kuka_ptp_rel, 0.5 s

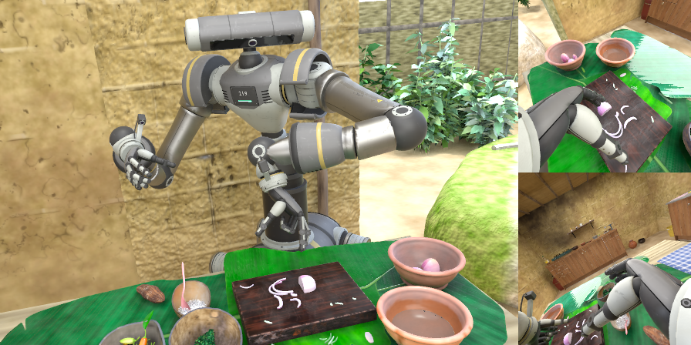R joints 45 23 -17 120 -112 60 -129, 585 -5 296, -17 92 -34, 98 20 5, 81, tips 13 -10 103, 18 89 104, 3 89 105, -11 90 102, -24 88 86. L joints 89 62 -89 133 -132 105 24, 521 268 146, 60 -6 -80, 42 -82 39, 81, tips 13 11 103, 20 -89 104, 5 -89 105, -9 -34 56, -18 -33 50. Torso joints 179. Camera 1208 682 569, -79 -53 -31, -53 84 -8

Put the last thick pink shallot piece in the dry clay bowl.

R: PTP_REL {A1 -0.03, A2 -0.02, A3 -0.03, A4 -0.17, A5 0.06, A6 -0.05, A7 -0.13}
L: PTP_REL {A1 2.68, A2 -0.15, A3 -4.30, A4 -0.46, A5 -0.62, A6 0.42, A7 2.11}
